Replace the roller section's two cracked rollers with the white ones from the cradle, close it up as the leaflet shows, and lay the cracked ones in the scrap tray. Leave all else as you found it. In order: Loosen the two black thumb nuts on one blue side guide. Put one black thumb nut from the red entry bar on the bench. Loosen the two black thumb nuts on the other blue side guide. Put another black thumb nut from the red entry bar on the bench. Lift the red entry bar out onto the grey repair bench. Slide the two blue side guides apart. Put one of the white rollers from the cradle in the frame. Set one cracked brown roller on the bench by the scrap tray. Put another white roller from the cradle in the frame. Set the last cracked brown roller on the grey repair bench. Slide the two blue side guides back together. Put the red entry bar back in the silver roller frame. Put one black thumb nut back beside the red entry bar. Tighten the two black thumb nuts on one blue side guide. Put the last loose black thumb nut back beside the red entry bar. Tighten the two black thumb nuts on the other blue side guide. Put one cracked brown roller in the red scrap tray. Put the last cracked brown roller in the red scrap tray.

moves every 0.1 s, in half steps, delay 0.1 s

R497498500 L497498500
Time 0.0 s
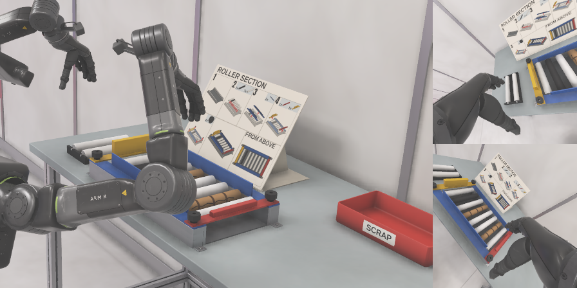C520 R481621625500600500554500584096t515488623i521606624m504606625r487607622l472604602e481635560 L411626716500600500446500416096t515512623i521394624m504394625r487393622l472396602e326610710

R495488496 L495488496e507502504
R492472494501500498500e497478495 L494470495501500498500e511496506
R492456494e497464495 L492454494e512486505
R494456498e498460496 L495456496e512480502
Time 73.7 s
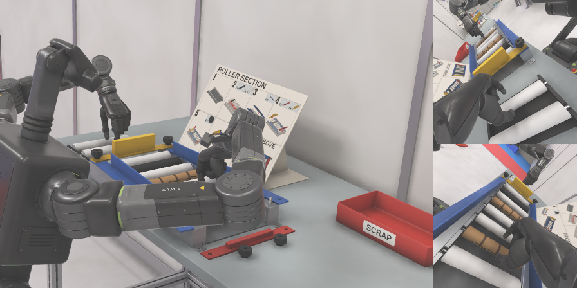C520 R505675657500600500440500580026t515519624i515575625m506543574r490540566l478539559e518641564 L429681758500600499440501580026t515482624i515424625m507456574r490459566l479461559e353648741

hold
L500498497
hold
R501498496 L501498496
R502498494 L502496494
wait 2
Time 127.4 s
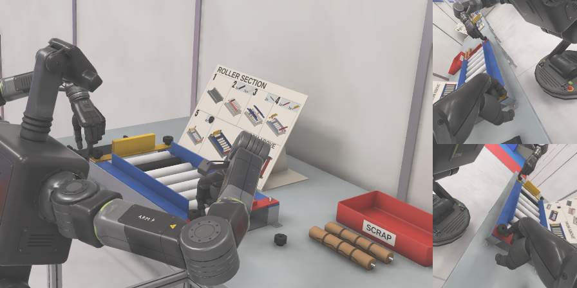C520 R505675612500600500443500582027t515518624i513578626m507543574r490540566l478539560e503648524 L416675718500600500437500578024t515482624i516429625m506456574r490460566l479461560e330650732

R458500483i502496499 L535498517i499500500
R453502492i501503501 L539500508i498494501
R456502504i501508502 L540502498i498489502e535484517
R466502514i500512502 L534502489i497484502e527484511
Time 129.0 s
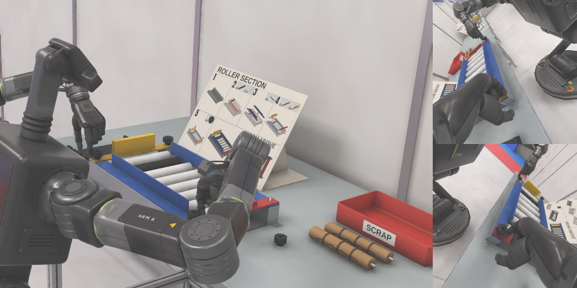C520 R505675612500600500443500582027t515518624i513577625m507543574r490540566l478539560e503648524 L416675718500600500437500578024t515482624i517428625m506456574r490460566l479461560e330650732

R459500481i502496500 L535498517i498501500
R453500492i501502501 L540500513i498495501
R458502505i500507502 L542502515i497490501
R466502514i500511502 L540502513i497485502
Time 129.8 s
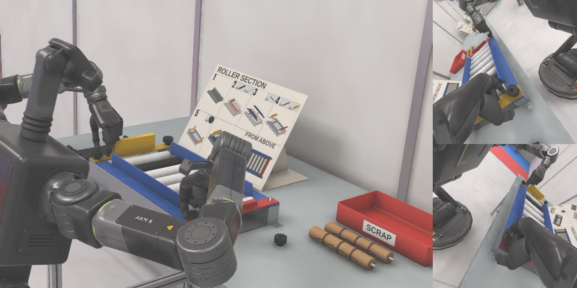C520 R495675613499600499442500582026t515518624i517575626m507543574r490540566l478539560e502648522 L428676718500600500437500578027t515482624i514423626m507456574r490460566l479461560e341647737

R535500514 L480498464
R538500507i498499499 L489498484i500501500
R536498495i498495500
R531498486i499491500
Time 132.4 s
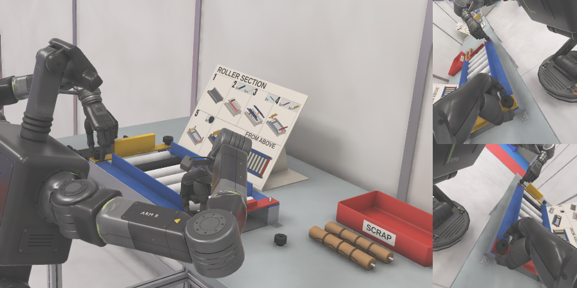C520 R496675619500600500443500582027t515518624i515576626m507543574r490540566l478539560e505646527 L425676712500600500437500578026t515482624i515425625m506456574r490460566l479461560e338647736

hold
R525498487 L473498509
R548500477 L450498519
R551500474 L446498521
R534500476 L458498518
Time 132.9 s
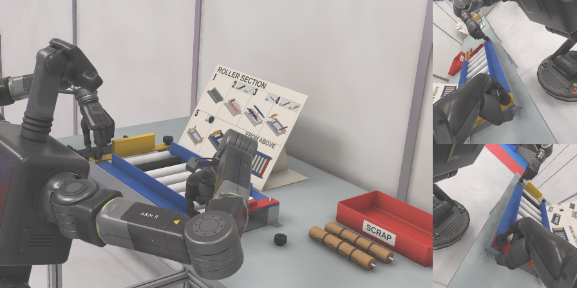C520 R500676617499600500443500582028t515518624i514579626m507543574r490540566l478539560e505647526 L421676714500600500437500578028t515482624i515420626m506456574r490460566l479461559e334649735

R517500475i501492499 L478500521i500510500
R502498474i502491499 L493500525i500510499
R487498475i502491499 L510498526i500509499
R475498473i503493500 L523498526
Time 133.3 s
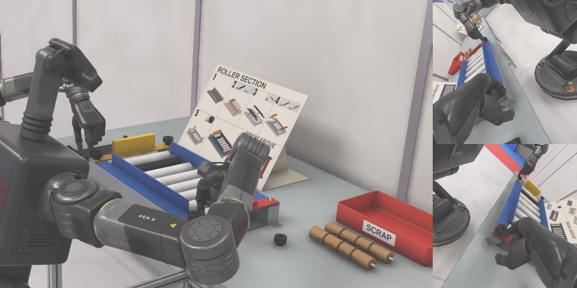C520 R505676613500600500443500582028t515518624i513578625m507543574r490540566l478539560e503648523 L415676717500600499438501578027t515482624i517423626m506456574r490460566l479461559e330650732

R476500466 L537498518i498501500e532484517
R481500462i502503501 L541500509i497495501e534482519
R467502477i500505501 L541500496i497489501
R450500499i499504501 L534502486i497485502
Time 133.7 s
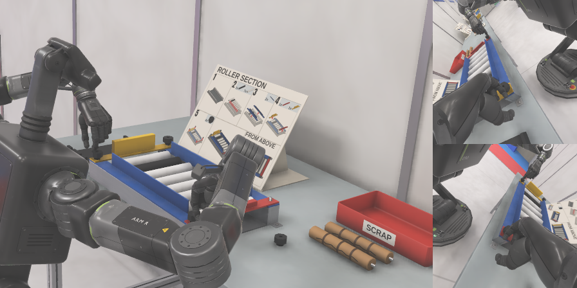C520 R501675607500600500443500582024t515518624i516570625m507543574r490540566l478539560e499649518 L421675721500600500437501578019t515482624i516438623m506456574r490460566l479461559e335648735

R445498528i498504500 L521502476i497482502
R459496549i499503500 L507502468i498483502
R489498560e538480549 L500500457i499488501
R514498557500494500500 L497498452500496500500i500494500
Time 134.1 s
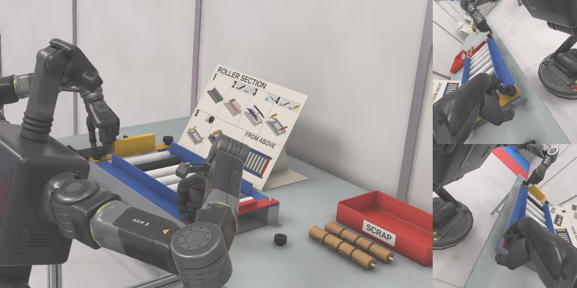C520 R493676611500600499443500582026t515518624i515575625m507543574r490540566l478539560e501649520 L425676719500600500437500578027t515482625i513423625m507456574r490460566l479461559e338647736

R520498536500462500500 L499496466500468500500i501503500
R510498513502426501500 L499498484500440500500i502507500
R502498501502404501500 L498498496500420500500
R498498499503406500500e535494575 L498498499500422500500
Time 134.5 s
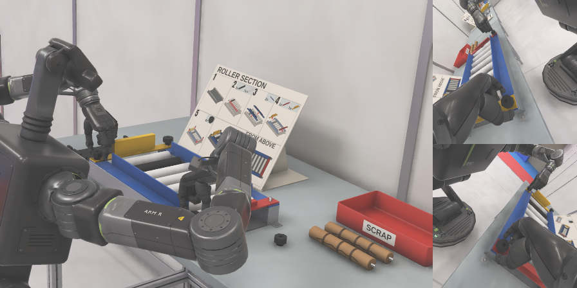C520 R496676619499600499426500567026t515518624i515575625m507543574r490540566l478539560e508646532 L425676712500600500424500565028t515482624i514421626m506456574r490460566l479461559e335648735

R498498499500438500500 L498498499500448500500
R498498499500472500500
L500496497
Rt500503500i500497500 L500496497501500498500t500498500i500503500
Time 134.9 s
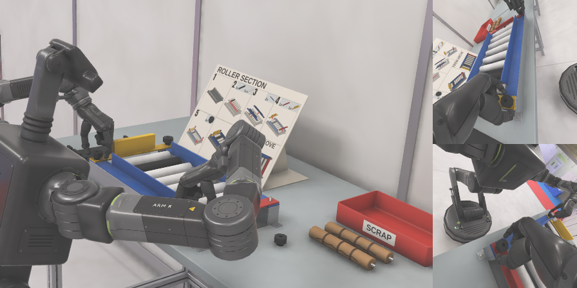C520 R495676619499600500404499527026t515518624i515575625m507543574r490540566l478539560e513645542 L425676712499600500405500533026t515482624i515424626m506456574r490460566l479461559e330650732

Rt500506500i500495500 Lt500496500i500506500
Lt500496500
Rt500505500i500495500 Lt500495500i500506500
Rt500504500i500495500 Lt500496500i500506500
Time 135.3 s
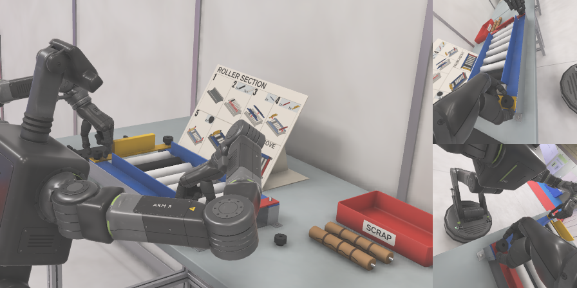C520 R495676619500600500404500527020t515523624i515572625m507543574r490540566l478539560e513645542 L425676712500600500405500532021t515479625i515429626m506457574r490460566l479461559e330650732

Rt500499500i500495500 Lt500495500i500506500
Ri500495500 Lt500495500i500506500
Rt500505499i500496499 Lt500496499i500506498
Rt501513497i501489497m500500498r500501498l501500498 Lt501489497i502513496m500500498r500499498l500500498
Rt502520495i503483494m500500497r500500497 Lt501481494i503520493m500500497r500500497
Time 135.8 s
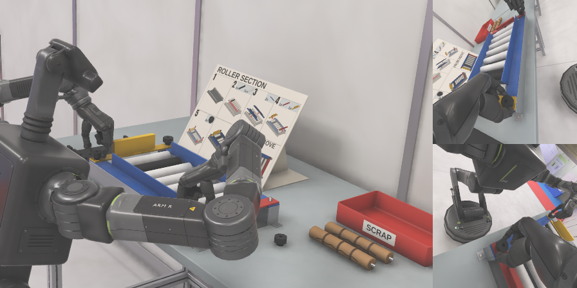C520 R495676619500600500404500528017t515523624i515567626m507543574r490540566l478539560e513645542 L425676712500600500405500533015t515475625i515433626m507457574r490460566l479461559e330650732

R500498497500508500500t502521495i503481494m500500497l501500497 L498498499500506500500t501480494i503520493l501500497
R498498499500544500500t502520495i503481494m500500497r500500497 L497498498500544500500t501480494i503521493m500500497r500500497
R500498497498584499500m500500497r500500497l501500497 L498498499500586500500m500500497r500500497l501499497e544484521
R500498497500614500500m500500497 L498498499499614502500m500500497
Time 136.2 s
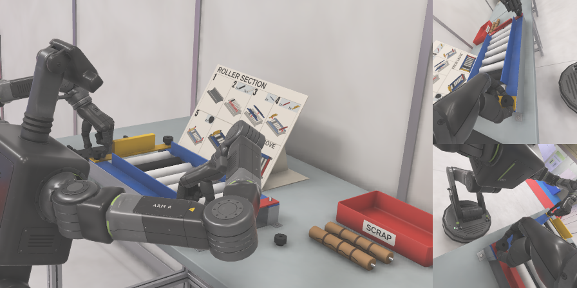C520 R495676619500600499407500536014t514526624i516566625m507543571r490540563l479539557e512646540 L425676712500600500409500541013t515474624i515434625m507456571r490460563l479461557e330649733

R500498497501622498500m500500497r500500497l500500498 L498498499500620500500m500500497r500500497l500500498e587472535
R498498499501620498500m500500497l500500498 L500498497500620500500m500500497l500500498
R498498499501614498500 L498496499500616500500
R498496499503584500500t504519495m500500497r500501498l500501498 L500498500498584499500m500500497r500499498l500499498e575484518
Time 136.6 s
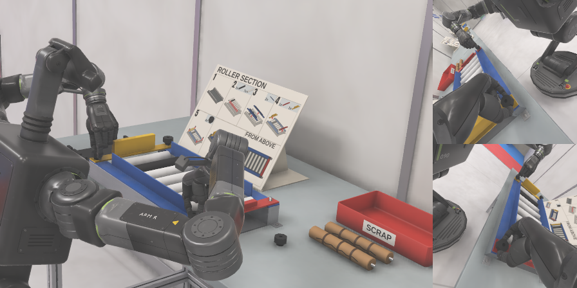C520 R496676619500600499458501591014t514526624i515566625m507543567r490540559l479539554e503647524 L425676712500600500463500593014t516474624i515434625m507456567r490460560l479460554e345645738

R497496498503544500500 L498498499500542500500
L498498499500512500500t496481494m500500497r500499498l500499498
Rm500501498r500501499l500501499
Lt494481494m500499498r499499499l500499499
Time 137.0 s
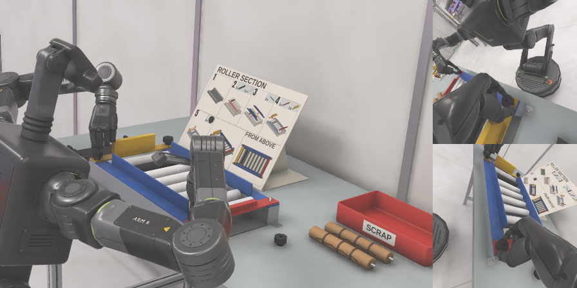C520 R496676619500600500495500600014t513526624i516566625m507543564r490541557l479540552e500648520 L425676712500600500500500600014t519474624i515434625m507456564r490459558l479459552e354643740

Rt503513497i501487497m500501500
Rt501503499i500497499m500499501
Rt500499500i500501500r500499501l500499501 Lr500498499
Rt500498500
Rt501498500i501501500 Lt493481494
Rt501498500i501502500
